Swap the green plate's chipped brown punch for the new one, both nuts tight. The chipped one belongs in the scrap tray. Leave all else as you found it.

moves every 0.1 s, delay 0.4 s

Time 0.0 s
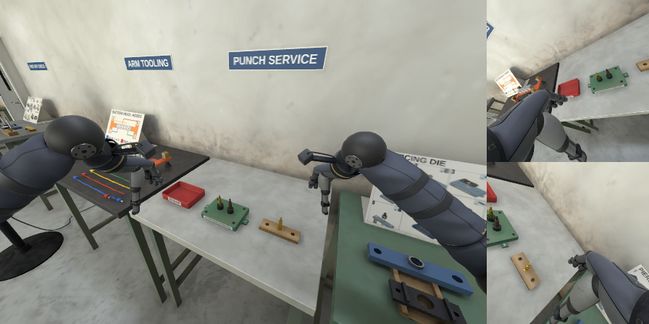C527 R551584353500600500506500600096t515488623i521606624m504606625r487607622l472604602e605576287 L432574344500600500494500400096t515512623i521394624m504394625r487393622l472396602e371565281

hold
B500500503
B500500510
B500500520
B500500531
R498500500 L498500499 B500500541
B500500549
R498499500 B500500557
L499500500 B500500563
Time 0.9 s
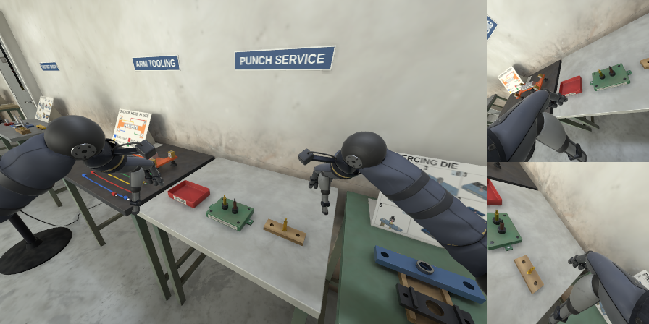C527 R551584353500600500506500600096t515488623i521606624m504606625r487607622l472604602e606576286 L432574344500600500494500400096t515512623i521394624m504394625r487393622l472396602e371565282

R499500500 B500500569
L499500499 B500500574
B500500577
B500500579
B500500580
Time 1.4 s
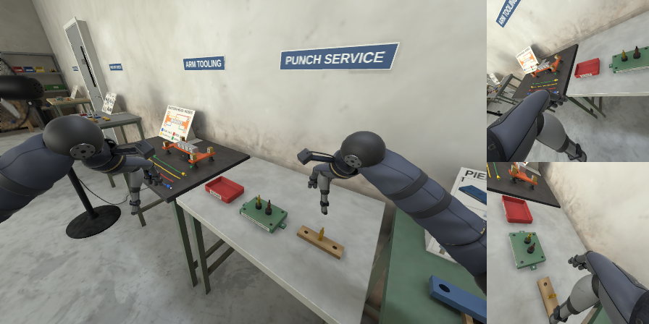C527 R550584353500600500506500600096t515488623i521606624m504606625r487607622l472604602e607576284 L431574344500600500494500400096t515512623i521394624m504394625r487393622l472396602e373565284

B500500580
B500500577
B500500574
B500500570
B500500564
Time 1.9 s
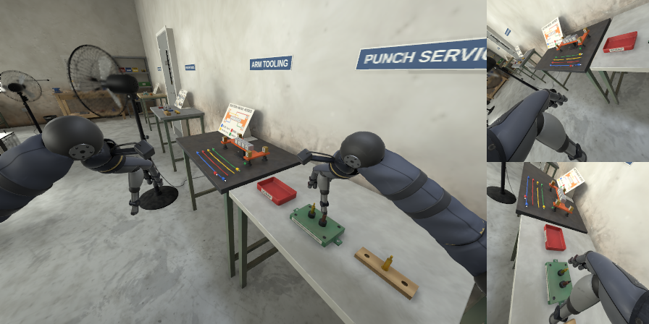C527 R550584353500600500506500600096t515488623i521606624m504606625r487607622l472604602e607576284 L431574343500600500494500400096t515512623i521394624m504394625r487393622l472396602e373565284

B500500557
B500500549
B500500541
B500500531
R502500499 L502500500 B500500521
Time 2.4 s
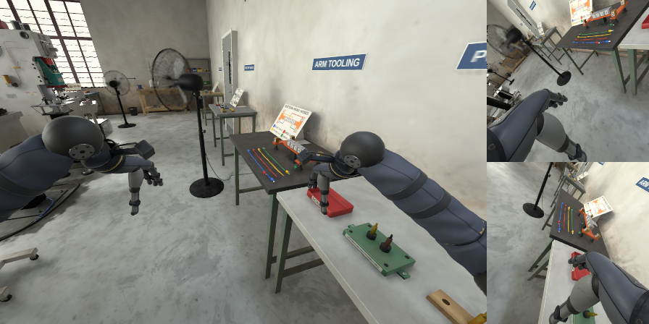C527 R550584353500600500506500600096t515488623i521606624m504606625r487607622l472604602e607576285 L431574343500600500494500400096t515512623i521394624m504394625r487393622l472396602e372565283

B500500511
L502499501 B503500503
R502500500 B513500500
B527500499
B539500500
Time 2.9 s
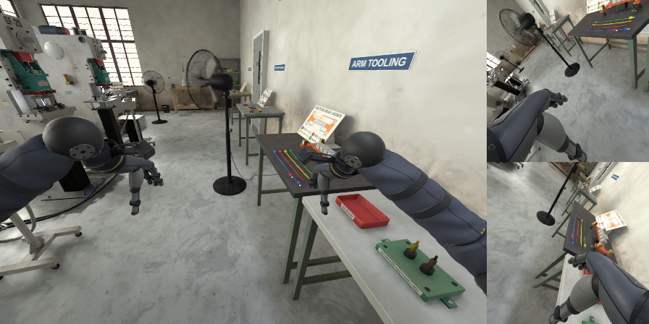C527 R551584353500600500506500600096t515488623i521606624m504606625r487607622l472604602e606576287 L432574343500600500494500400096t515512623i521394624m504394625r487393622l472396602e371565281

B549500500
L500502503 B557500500
B561500500
B560500500
B557500500
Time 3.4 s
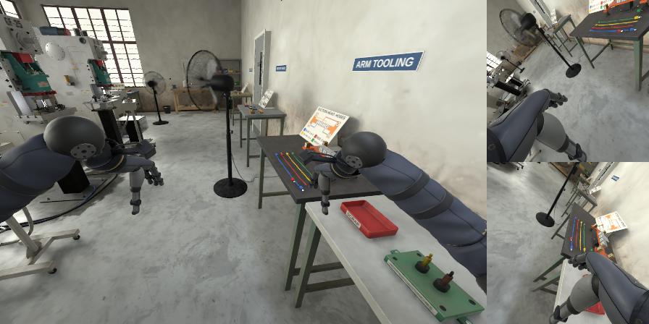C527 R551584353500600500506500600096t515488623i521606624m504606625r487607622l472604602e605576285 L432574344500600500494500400096t515512623i521394624m504394625r487393622l472396602e371565279

B550500500
B540500500
B527500500
B513500500
B503500497
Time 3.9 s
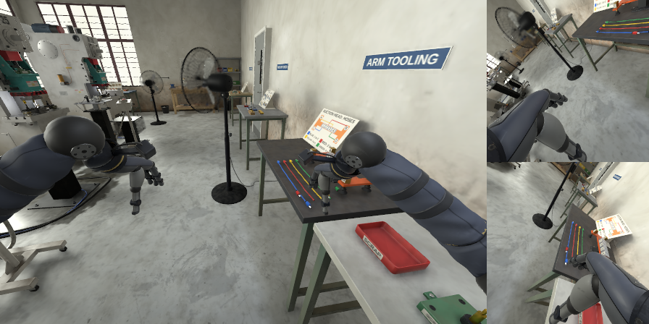C527 R551584353500600500506500600096t515488623i521606624m504606625r487607622l472604602e605576286 L432574344500600500494500400096t515512623i521394624m504394625r487393622l472396602e371565280

B500500490
B499500481
B499500473
R502501501 L502501502 B500500464
L502500500 B500500456
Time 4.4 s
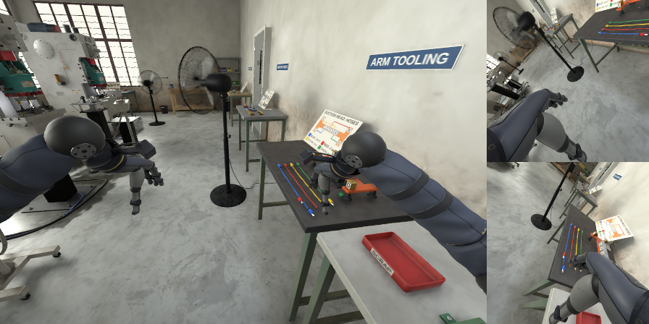C527 R551584353500600500506500600096t515488623i521606624m504606625r487607622l472604602e605576287 L432574344500600500494500400096t515512623i521394624m504394625r487393622l472396602e371565281

B500500449
R501500499 L501499499 B500500443
L501499500 B500500437
R501500500 B500500432
L501500500 B500500428
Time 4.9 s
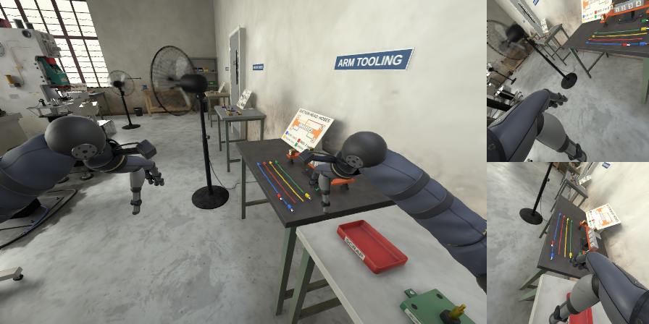C527 R551584353500600500506500600096t515488623i521606624m504606625r487607622l472604602e604576289 L432574344500600500494500400096t515512623i521394624m504394625r487393622l472396602e370565278

B500500424
B500500421
R501500499 B500500419
B500500418
B500500418
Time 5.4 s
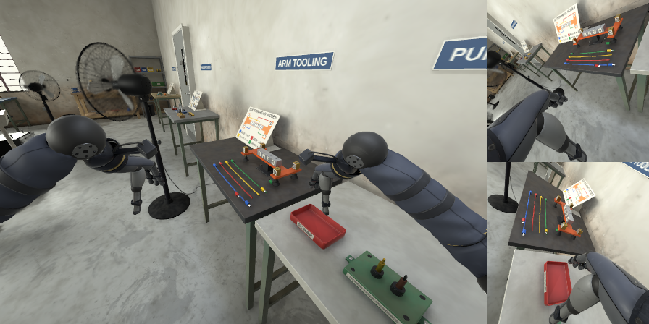C527 R551584353500600500506500600096t515488623i521606624m504606625r487607622l472604602e603576290 L432574344500600500494500400096t515512623i521394624m504394625r487393622l472396602e369565278

B500500420
B500500422
B500500425
B500500428
B500500433
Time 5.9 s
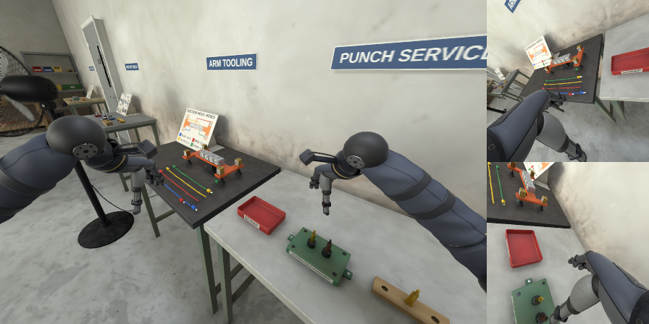C527 R551584353500600500506500600096t515488623i521606624m504606625r487607622l472604602e606576286 L432574344500600500494500400096t515512623i521394624m504394625r487393622l472396602e371565281

R499499500 B500500439
B500500445
B500500452
R499500500 B500500459
L499500499 B500500467
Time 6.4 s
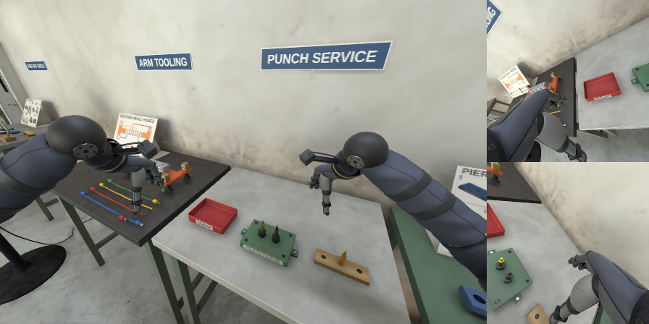C527 R551584353500600500506500600096t515488623i521606624m504606625r487607622l472604602e604576289 L432574344500600500494500400096t515512623i521394624m504394625r487393622l472396602e370565278

R499500500 B500500476
B500500485
R498500500 L498500500 B500500493
hold
hold
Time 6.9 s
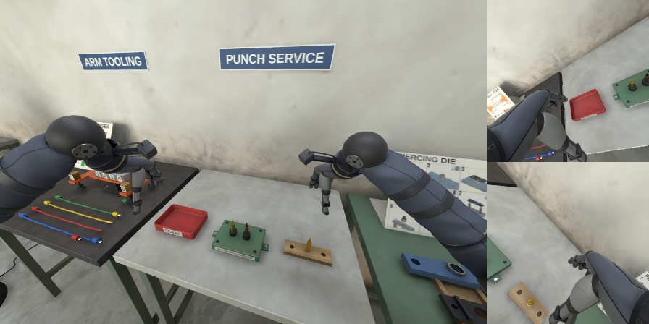C527 R551584353500600500506500600096t515488623i521606624m504606625r487607622l472604602e605576288 L432574344500600500494500400096t515512623i521394624m504394625r487393622l472396602e370565280

hold
hold
hold
Li501500500r500505501
Lm501500500r500528499l501515506
Li502500500m502500500r501560478l505546502
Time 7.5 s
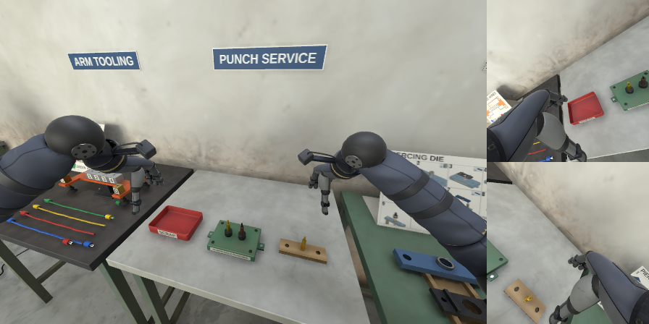C527 R551584353500600500506500600096t515488623i521606624m504606625r487607622l472604602e605576287 L432574344500600500494500400096t515512623i521394624m504394625r487393622l472396602e371565281

Lr502560452l507564478
Lr504536447l506549454
Ll503521458
Li501500500l500501477
Ll500498494
R498501500500502500500t500506501i500494501m500493500r500493500l500495503 L499502502500501500500t500494501i500510501m500507500r500500499l501499497
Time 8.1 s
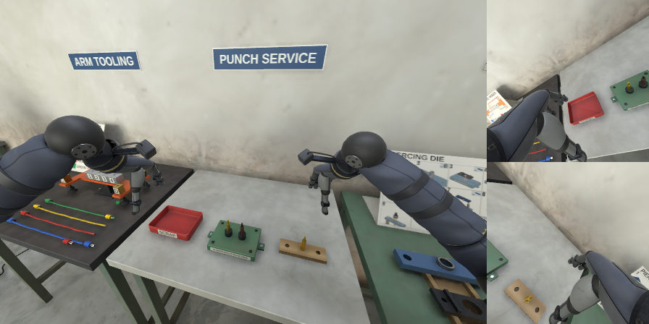C527 R551584353500600500506500600096t515488623i521606624m504606625r487607622l472604602e605576287 L432574344500600500494500400096t515512623i523395624m506394625r488451602l475441604e371565281

R490502500500506500500t500512501i500488501m500488500r500488500l500491505 L495509505500505500500t500488501i500515501m500512500
R481504501500510500500t500511501i500487501m500488500r500488500e489492511 L489518510500509500500t500488501i500514501m500512500
R473506501500514500500t500513500i500488500m500488500r500488500l501490504e485484515 L482527515500513500500t500487500i500511500m500512500l500500499
R470507501500517500500t500512500i500489500m500488500r500488500l501490503e480481518 L477534518500516500500t500488500i500511500m500512500
R469507502500517500500t500512500i500489500m500488500r500488500l501491502e477479519 L476536519500517500500t500487500i500511500m500512500
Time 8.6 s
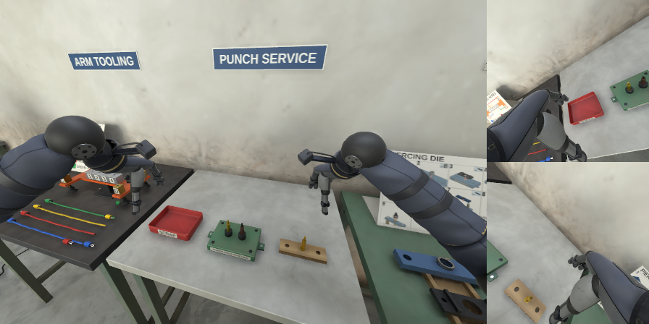C527 R550584353500600500507500600096t515489623i521604625m504605625r487605622l472604603e605576287 L432574344500600500493500400096t515511623i524397625m506395625r490460567l478461561e371566281

R470507502500517500500t500513500i500489500m500488500r500488500l500487501e473479519 L479533518500516499500t500487500i500511500m500512500
R471508501500518500500t500511500i500489500m500488500r500489500l500488500e471479518 L485525515501512499500t500489500i500512500m500512500
R471508501500518500500t500509499i500495499m500498499r500495500l500494500e470478517 L490516509501508500500t500490500i500505500m500512500
R471508501500517500500t500499500i500498500m500498500l500501500e466479515 L495507503t500492500i500506500m500505500
R470507502500517500500t500499500i500499500m500499500r500498500l500499500e463478514 Lt500498500m500504500
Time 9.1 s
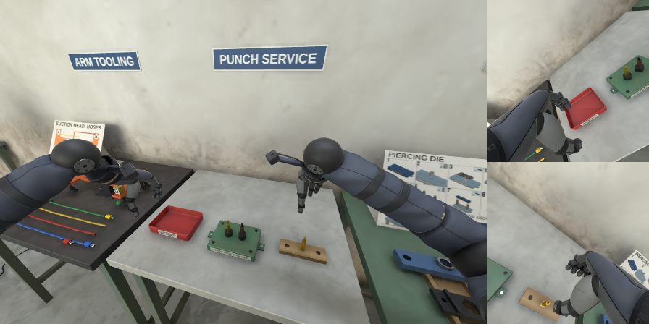C527 R537587354500600500533500594061t515509624i521584626m504585625r488585622l473587609e596569296 L422590352499600499468499405059t515491624i524418626m506415625r490460566l479461560e367570273

R469508502500517500500t502521495i500487498m500491499e461479512 Lt500497500
R470509501500517500500t500501500i500498500m500499500r500498500l500500499e460483510 Lt501492499i500505499m500506499r500500499l500500499
R471510501500517500500t501512498i500494499m500496499l500499500e460484507 Lt500499500i500500499m500501500r499500500l501500500
R471510501500517500500t499491502i500506501m500502501e458485505 L500500500t499500500i500499500l501500500
R472512501500517500500e457488503 Lt499503500
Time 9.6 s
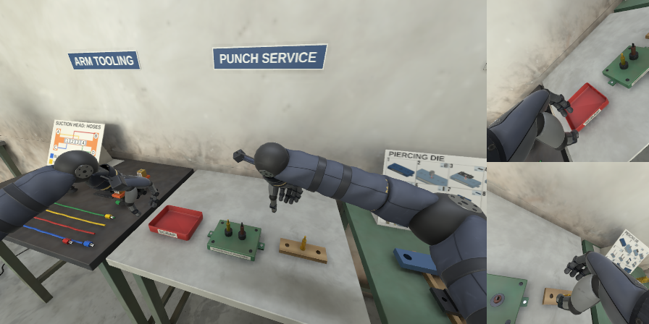C527 R520591355500600500562500578044t515517624i521575625m504576625r488576622l473579609e578557304 L418597357500600500456500410033t515477624i524430626m506428625r490460566l479461560e366572271

R473513501500518500500e457494501
R474515501500518500500e457503500
R477517501500516500500
R485518501500513500500t500499500
R492515500501509501500
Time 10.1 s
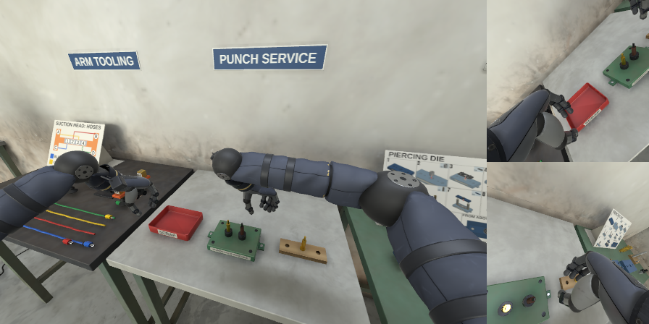C527 R504598356500600499584500554034t515524624i521572625m504573625r488574622l473576609e556549308 L418597357500600500456500410029t515475624i524430625m506431625r490460566l479461560e366572271

hold
R500501500500501500500
hold
hold
R500507500
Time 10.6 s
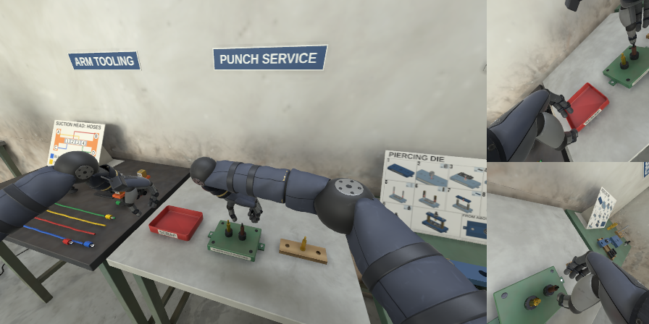C527 R494607356500600500596500529038t515521624i521573625m504573625r488574622l473576609e539553308 L418597357500600500456500410030t515476624i524430626m506431625r490460566l479461560e366572271

R500514500
R500522500
R499527500
R499530500
R500528500
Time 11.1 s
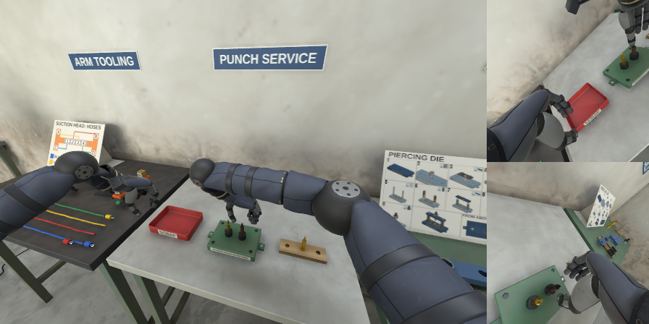C527 R494608356500600500596500528038t515521624i521573625m504573625r488574622l473576609e538554308 L418597357500600500456500410030t515476624i524430626m506431625r490460566l479461560e366572271

R500523499
R500516499
R500508500
hold
hold
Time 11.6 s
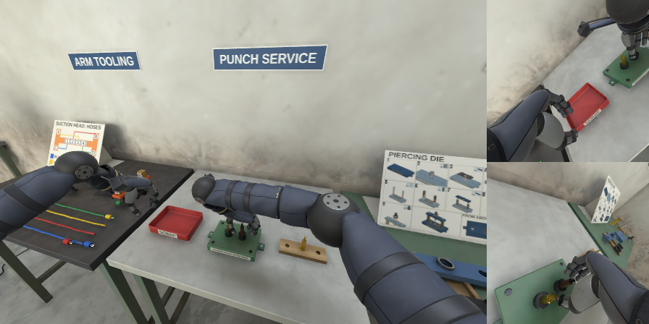C527 R494622356500600499596500528038t515521624i521573625m504573625r488574622l473576609e536562308 L418597357500600500456500410030t515476624i524430626m506431625r490460566l479461560e366572271

hold
Rt500504500i500495500m500495500r500495500l500496500
hold
Rt500504500m500494500r500495500l500496500
Rt500504500i500495500m500494500r500495500l500495500
Ri500495500m500494500r500495500l500495500
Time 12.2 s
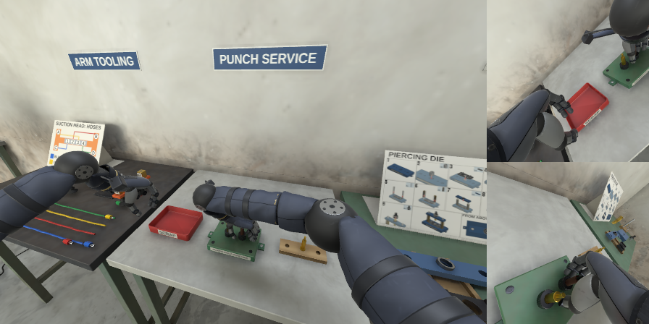C527 R493627356500600500596500528038t515521624i521573625m504573626r488574622l473576609e536564308 L418597357500600500456500410030t515476624i524430626m506431625r490460566l479461560e366572271

Rt500503500i500495500m500494500r500495500l500495500
Rt500504500i500501500m500500499r500495500l500495500
Ri500501500r500495500l500495500
Rt500502500i500497500m500497499r500494500l500494500
Rt500507498i500492498m500493499
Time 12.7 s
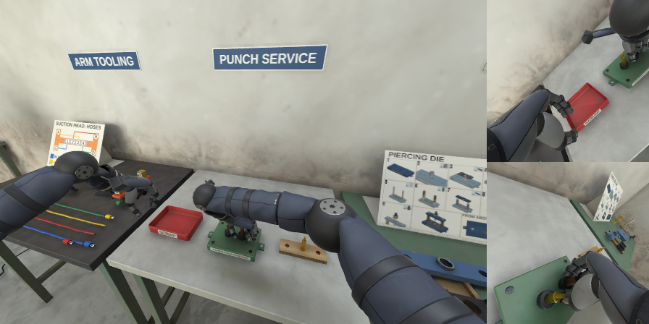C527 R494627356500600500596500528024t515526624i521566626m504565626r488566622l472568609e536564308 L418597357500600500456500410030t515476624i524430626m506431625r490460566l479461560e366572271

Rt501513496i499488497m500491498l500497500
Rt501515495
Rt501516495i499489497m501492497r500499500l500498500
R499500499500499500500t500510497i500492498m501494498
R500500499500497500500i500491498
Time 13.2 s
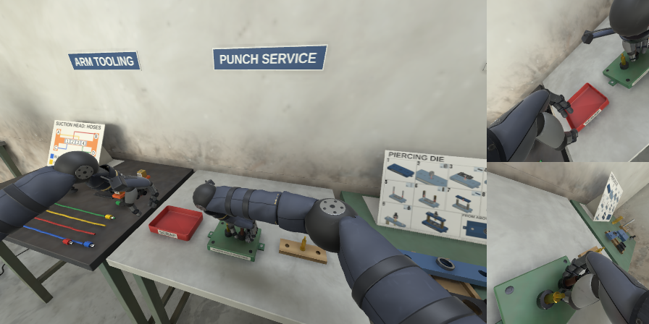C527 R494627356500600500596500528021t515529624i521565626m504564626r488558622l472561609e536564308 L418597357500600500456500410030t515476624i524430626m506431625r490460566l479461560e366572271

R500500500500495500500t500512497i500490497m500493498e507504500
R499500500500484500500t500515496i499489497e515507502
R499501499500467500500t500513497i499491497e530507504
R499500499500455501500t500514496i499490497e544503503
R499500499500449501500t500515496i500489497m501492497
R499501499500446500500
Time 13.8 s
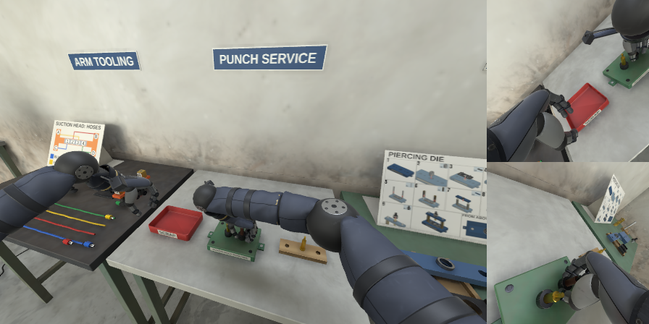C527 R494627356500600500595500532020t516529624i521564626m504563626r488557622l472558609e537565308 L418597357500600500456500410030t515476624i524430626m506431625r490460566l479461560e366572271

R500501498500445500500
R500501498500446501500
R500501498499446501500
R500501498499448500500
R501501498499452501500 L500500500
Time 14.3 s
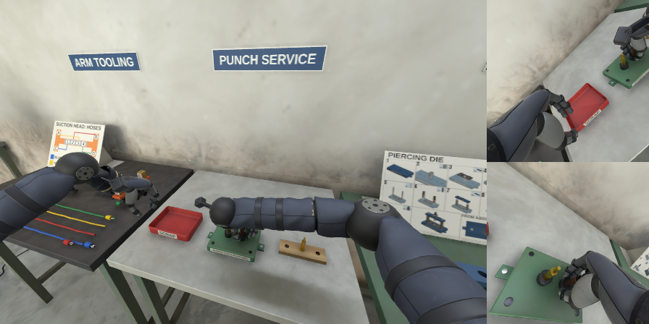C527 R493627356500600500542500591019t516529624i522563625m503563626r488557622l472558609e558564309 L417598357500600500456500410030t515476624i524430626m506431625r490460566l479461560e366573271

R501501499500465501500e516496494 L500500500e500500501
R501501500500484501500 Le501502502
hold
R500501500t500512496i499493497
Rt499510497i499494498m501493497
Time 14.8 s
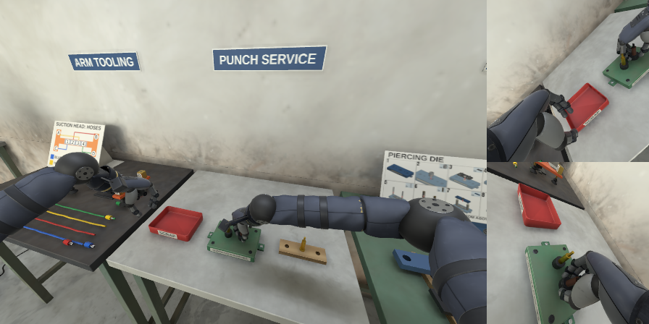C527 R493627355501600500447501585019t515530624i522563625m503564626r488557622l472558609e579561304 L417598357500600500456500410030t515476624i524430626m506431625r490460566l479461560e366573271

Rt500505499i499497499m501497499
R501500500500502500500t500501500i500500501m500500501
R501500500500513500500t500499500i500501500m500502500r500502500l500502500e499508501
R501500501500532500500t500498500i500502500m500503500r500503500l500503500e490513503 Le501503501
R501500501500546500500t500496500i500503499m500503499r500505500l500505500
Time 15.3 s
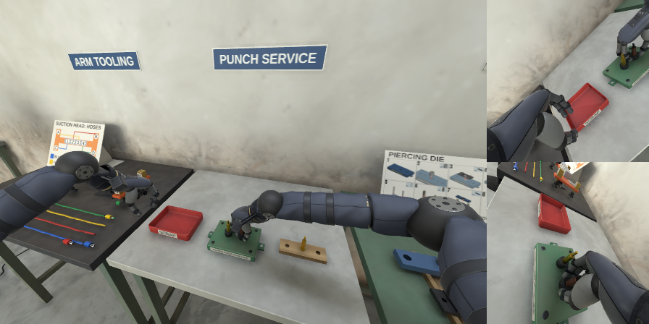C527 R493627356500600500435500576019t515529624i522563625m503563626r488557622l472558609e580560304 L418597357500600500456500410030t515476624i524430626m506431625r490460566l479461560e366572271

R500499501500554500500t500497500i500502500
R499499501500557499500i500502500m500502500
R499499501501558499500
R499500501501558499500m500501500r500507500l500507500e445504506
R499500501500558499500l500508500 L500500500e499498499
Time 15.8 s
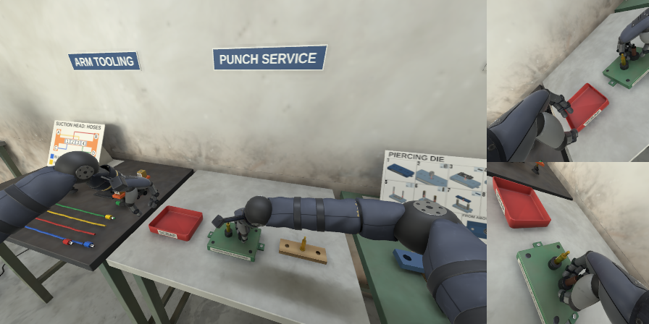C527 R494627356500600499472501596025t515527624i522566626m504567626r488560622l472561609e576563305 L418597357500600500456500410030t515476624i524430626m506431625r490460566l479461560e366573271

R500498501500556499500m500500499l500506500 Le499496499
R500499500500553499500i499500500
R500500499500541499500
R500500499500521500500
hold
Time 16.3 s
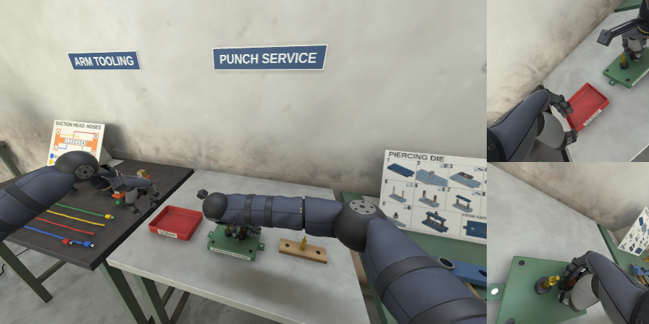C527 R494626356499600500579501562029t515525624i522568626m504569626r488568622l472570609e550566309 L418597357500600500456500410030t515476624i524430626m506431625r490460566l479461560e366573271

R501499500500500500500
hold
Rt500505500i500494500m500495500r500494500l500495500
hold
R500500500500499500500i500494500m500495500l501494500
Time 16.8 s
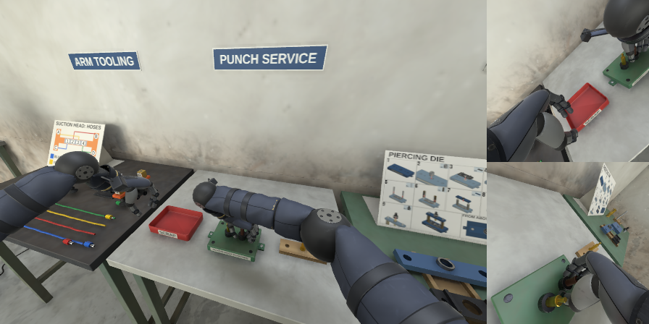C527 R494627356500600500598500517029t515525624i521568626m504569625r488569622l472571609e534570307 L418597357500600500456500410030t515476624i524430626m506431625r490460566l479461560e366573271

Rt500499500i500499499m500495500r500494500l501494500
R500500500500498500500t500503500i500496499m501499500r500495500l500494500
R500500500500495500500t501509498i500493498m501499499
R500500500500485500500t501514497i500491498m501498499
R499500500500468500500t501511497i500493498m500498499
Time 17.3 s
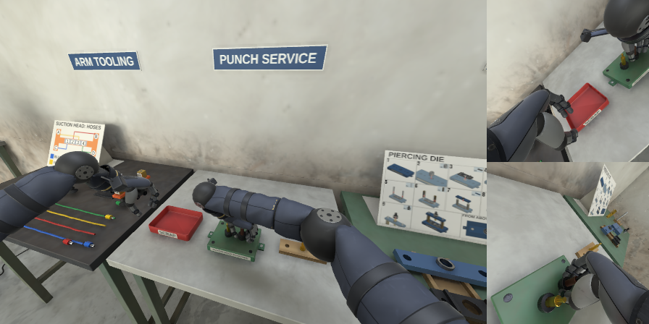C527 R494626356500600500598500518023t515528624i521565626m504565625r488563622l472566609e534569307 L418597357500600500456500410030t515476624i524430626m506431625r490460566l479461560e366573271

R500500500500454500500i499492498m500496499r500499500
R501500499500446500500t500510497
R501500499499444500500t500512497i499492498m500495498e551490500
R501500499499443500500t500514496i500491497
R501500499500443501500
